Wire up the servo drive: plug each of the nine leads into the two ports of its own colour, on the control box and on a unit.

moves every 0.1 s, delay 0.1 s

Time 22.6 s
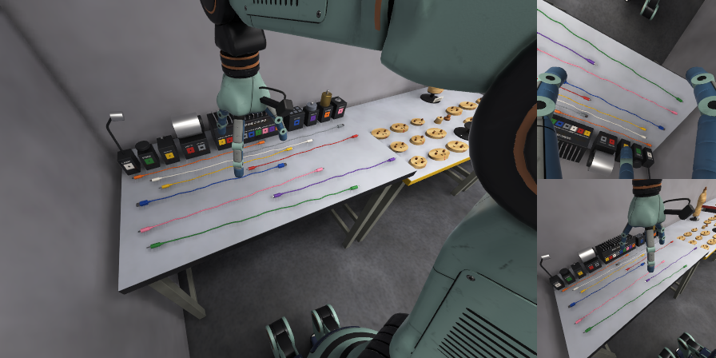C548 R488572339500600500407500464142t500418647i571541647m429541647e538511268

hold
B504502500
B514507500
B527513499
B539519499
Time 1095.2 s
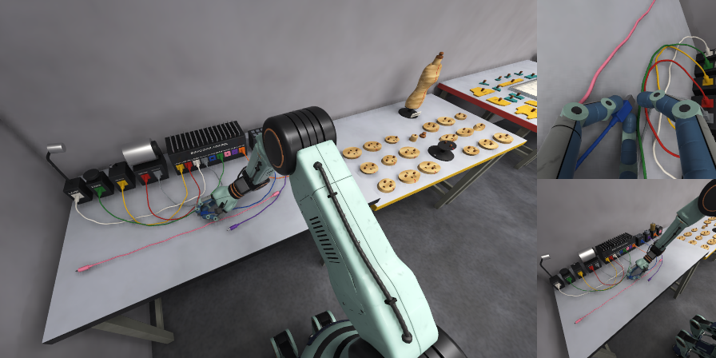C548 R441663359421559483453460578020t500487647i520511647m487511648e514555326

Rm499486495
Rm501486495
Rm504487497
Rm506488498
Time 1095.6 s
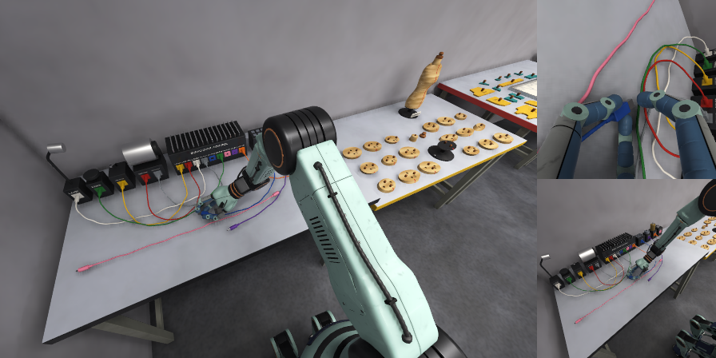C548 R441663359421559483453460578021t500485648i520511647m484507645e514554326

R500501499
R500500499
R499498500
R498496501
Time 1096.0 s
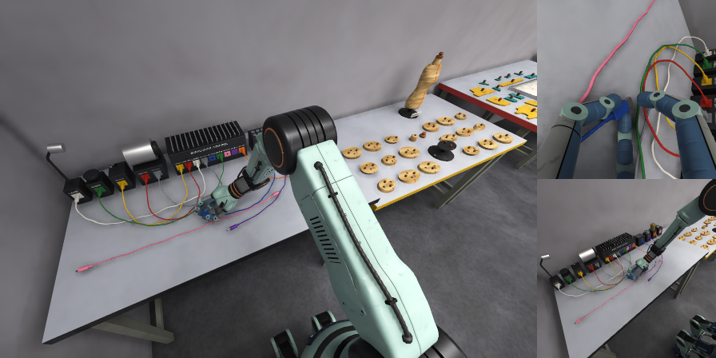C548 R441663359421559483453460578021t500484648i520511647m485506647e514554326

R498493502
R499492503
R499493502
R499496501
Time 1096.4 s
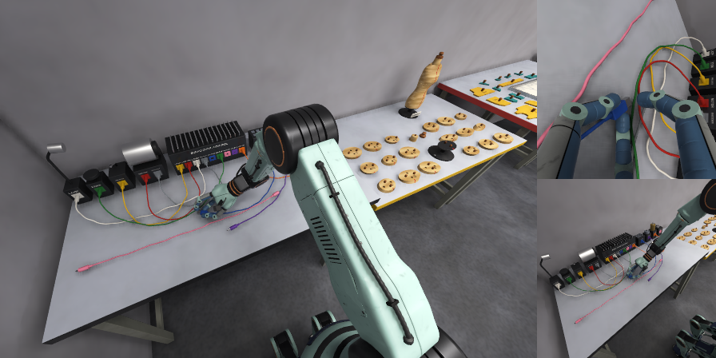C548 R440660360421559483453460578022t500483649i520511647m483504648e514553325

hold
hold
R500500502
R500500503500501500500
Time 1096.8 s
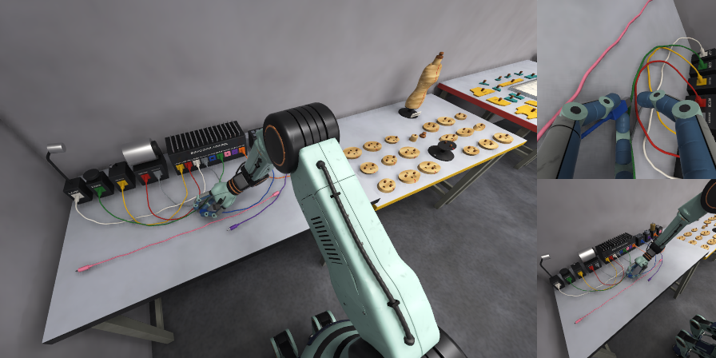C548 R440659360421559483453460578022t500483649i520511647m483504648e514552325

R498499505500503500500
R497498507500505500500
R497498509500506500500
R498499511500507500500
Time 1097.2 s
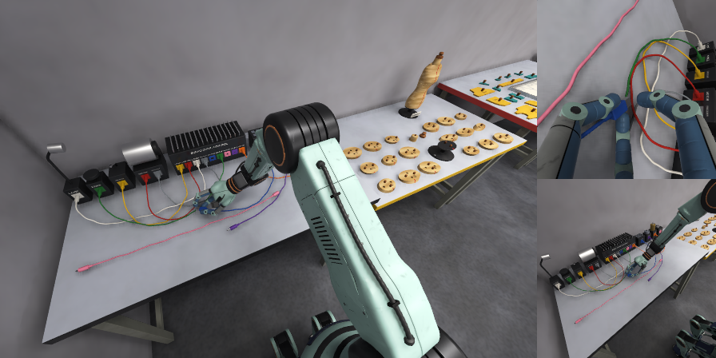C548 R439658363420559487457460581022t500483649i520511647m483504648e514552325

R497499512500508500500
R496499512500508500500
R497500512500507500500
R498501513501507500500
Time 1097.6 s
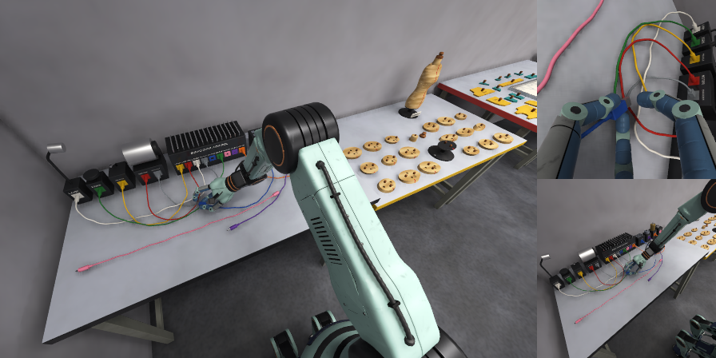C548 R438658368419559496466460585022t500483649i520511647m483504648e514552324

R499501513501507500500
R499501512500506500500
R499501510500505500500
R499501508500504500500
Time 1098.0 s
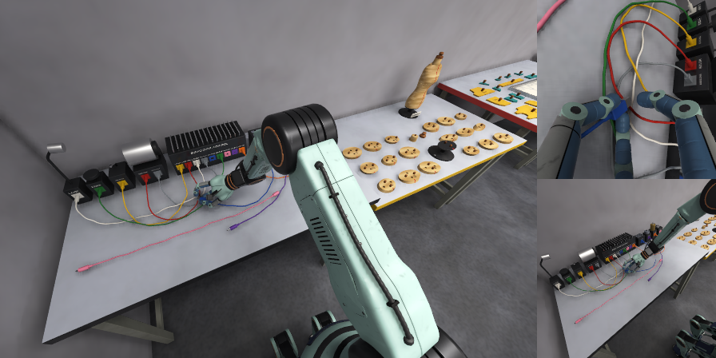C548 R437659374419559503474460588022t500483649i520511647m483504648e513553325

R500500505500503500500
R500500503
hold
hold
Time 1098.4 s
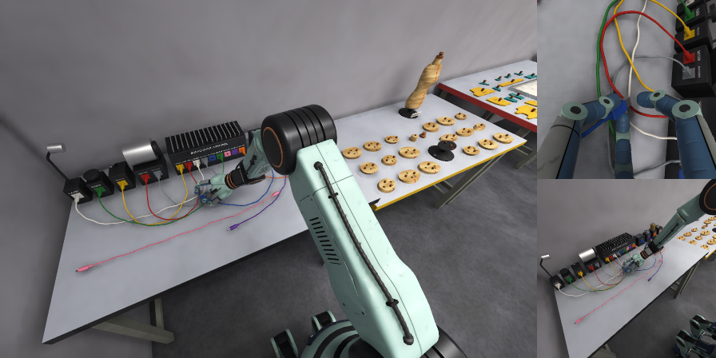C548 R437659376420559506478460589022t500483649i520511647m483504648e513553325

hold
R501501501
R501502502
R500503502
R500503500
R500502500
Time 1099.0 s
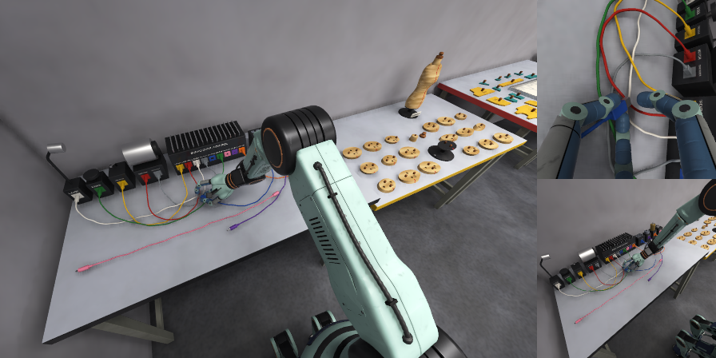C548 R437660376420559506477460589022t500483649i520511647m483504648e513554325

R500502500
hold
hold
hold
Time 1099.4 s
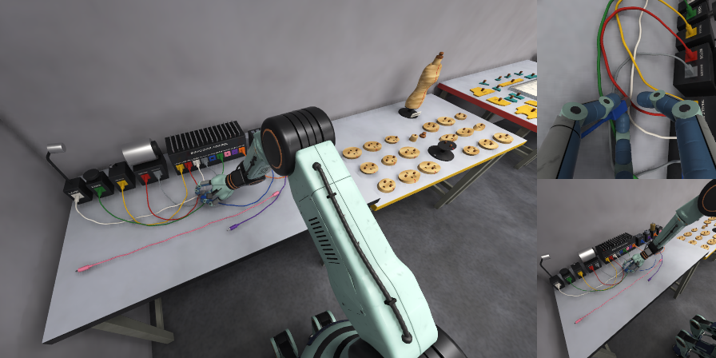C548 R437660376419559506478460589022t500483649i520511647m483504648e513555326

Rt500485499m492505500
Rt500488497m490506499
Rt500489496m491506499
Rt500497499m496505500
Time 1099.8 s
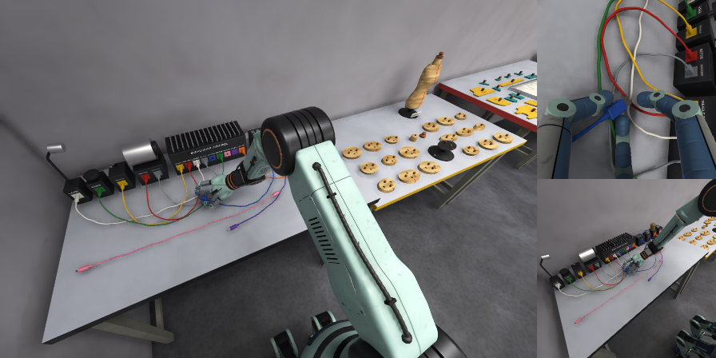C548 R437660376420559506478460589034t500472647i520511647m477507647e513555326

Rt500503501m502503500
Rt500506501m504502500
Rm504501500
Rt500504500
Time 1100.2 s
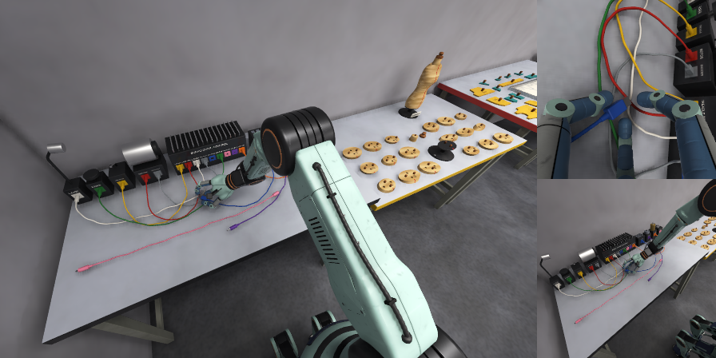C548 R437660376420559506477460589033t500475647i520511647m478511647e513555326

hold
hold
hold
hold
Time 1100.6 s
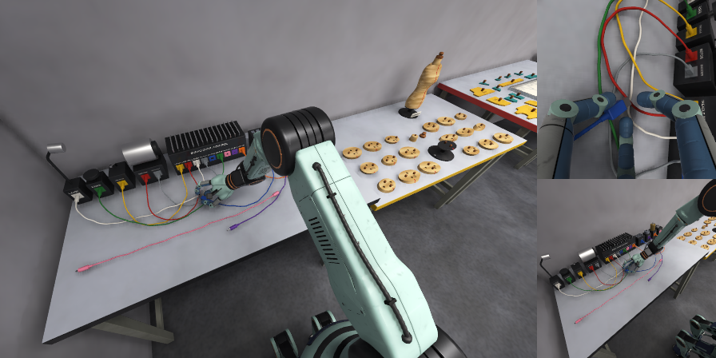C548 R437660376420559506477460589030t500477647i520511647m480511647e513555326

hold
hold
R500499500500501500500
R501498499500501501500
R501498497501502502500
